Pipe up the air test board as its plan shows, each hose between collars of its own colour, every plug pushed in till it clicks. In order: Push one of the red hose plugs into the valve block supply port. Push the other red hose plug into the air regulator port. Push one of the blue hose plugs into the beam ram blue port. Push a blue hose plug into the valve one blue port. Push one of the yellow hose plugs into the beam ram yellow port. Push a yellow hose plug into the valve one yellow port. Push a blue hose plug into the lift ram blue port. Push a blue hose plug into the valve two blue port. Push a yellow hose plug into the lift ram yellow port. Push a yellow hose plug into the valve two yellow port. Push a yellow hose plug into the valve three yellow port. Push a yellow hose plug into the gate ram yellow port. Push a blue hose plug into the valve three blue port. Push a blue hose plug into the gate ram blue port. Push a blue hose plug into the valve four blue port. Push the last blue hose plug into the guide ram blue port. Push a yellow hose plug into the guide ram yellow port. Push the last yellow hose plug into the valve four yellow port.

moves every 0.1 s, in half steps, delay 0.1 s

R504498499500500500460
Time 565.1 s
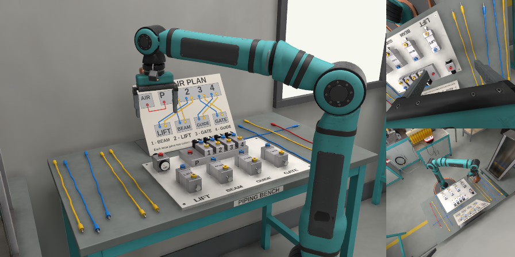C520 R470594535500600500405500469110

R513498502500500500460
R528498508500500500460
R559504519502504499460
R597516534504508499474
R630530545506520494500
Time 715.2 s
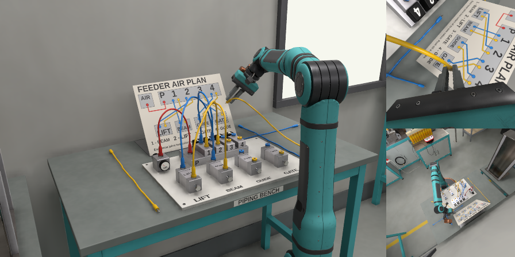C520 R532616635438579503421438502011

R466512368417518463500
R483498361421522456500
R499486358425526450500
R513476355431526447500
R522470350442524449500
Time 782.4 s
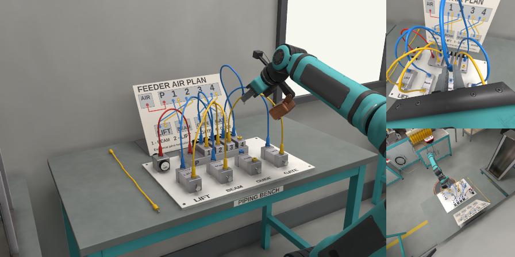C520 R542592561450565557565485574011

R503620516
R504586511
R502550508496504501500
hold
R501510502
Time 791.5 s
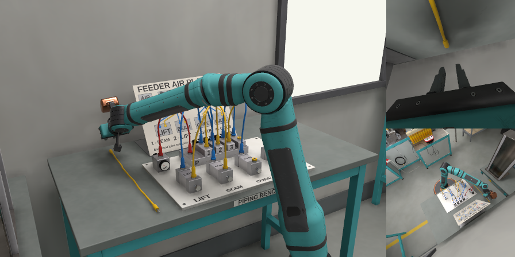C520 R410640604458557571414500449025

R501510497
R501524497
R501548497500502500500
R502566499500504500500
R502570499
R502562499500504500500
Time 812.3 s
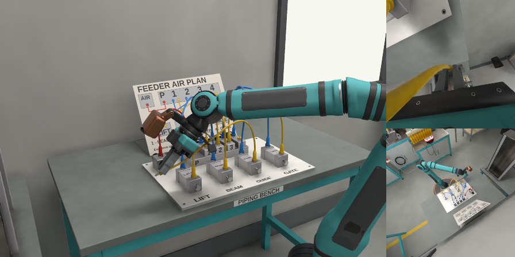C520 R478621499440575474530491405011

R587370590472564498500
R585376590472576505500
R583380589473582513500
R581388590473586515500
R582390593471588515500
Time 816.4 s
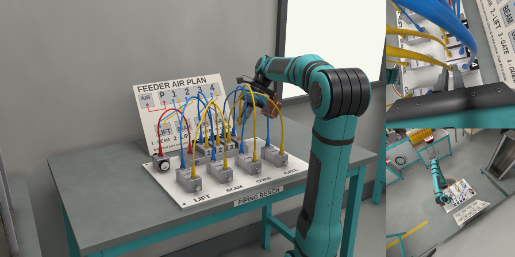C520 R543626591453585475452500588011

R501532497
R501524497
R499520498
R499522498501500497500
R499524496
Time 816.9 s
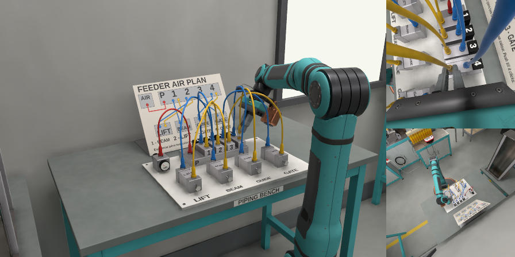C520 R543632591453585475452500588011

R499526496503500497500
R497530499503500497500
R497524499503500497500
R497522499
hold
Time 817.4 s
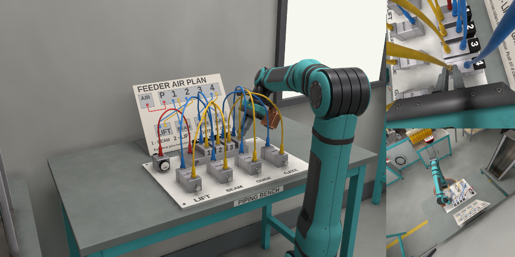C520 R543636591455586476452500588012

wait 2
R499506498
R499502498500500500514
hold
R499498498
hold
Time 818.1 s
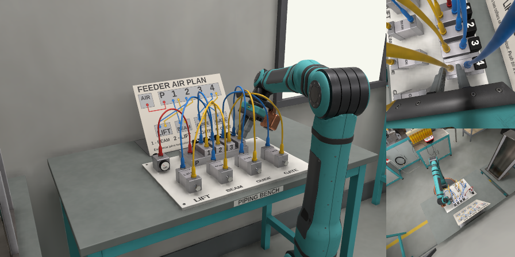C520 R543637591454585475452500588025

R504492499
R507482502
R514462506
R519424508
R524386509
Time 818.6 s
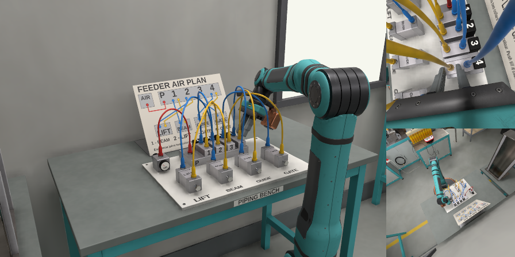C520 R544633592454586476452500588025

R519354508
R514336506
R507326502
R502326499
R501334497
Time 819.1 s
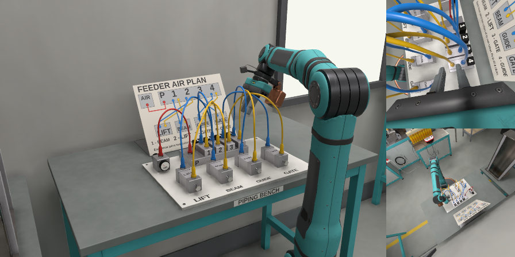C520 R547610593455586476452499588025

R499350498
R499382498
R499414498
R501450496
R501474496
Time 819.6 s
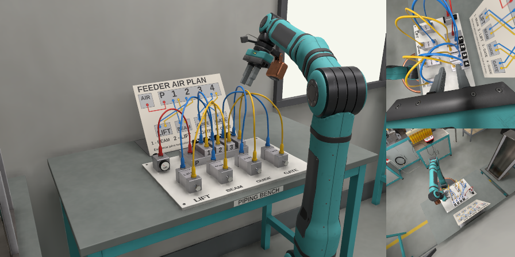C520 R547583594455586476452500588025

hold
hold
hold
R513484508504504501500
R531468517506508500534
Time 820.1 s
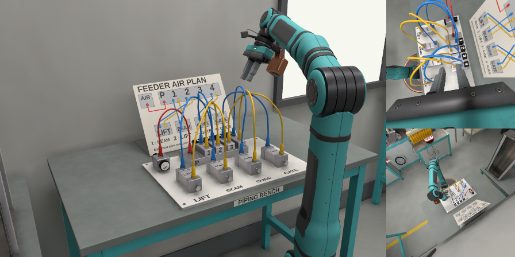C520 R547581593454586476452500588025

R552444532513514500500
R568428541515518501540
R575422545519520500540
R575422545517518501530
R565434540516516499500
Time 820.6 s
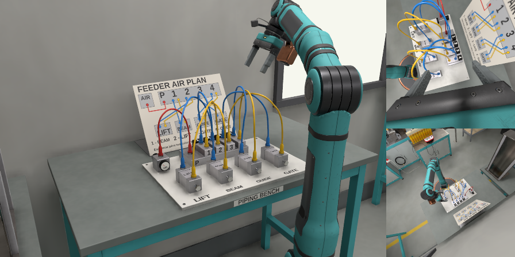C520 R557570600452587487461492592109

R552446532513512500500
R533464519508508499500
hold
hold
hold
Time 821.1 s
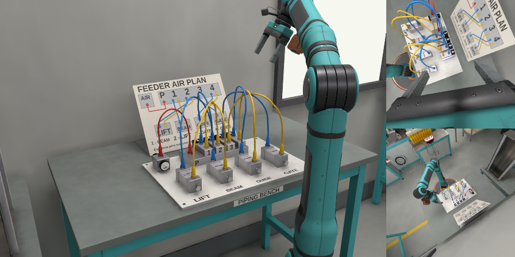C520 R565562605452588496467486593110

hold
hold
hold
hold
hold
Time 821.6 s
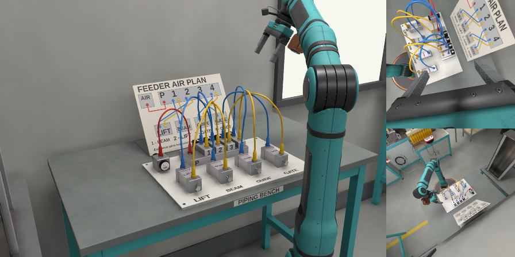C520 R565562605452588496467486593110

hold
hold
hold
hold
hold
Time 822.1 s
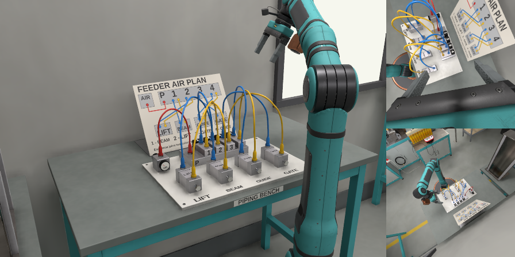C520 R565562605452588496467486593110

done
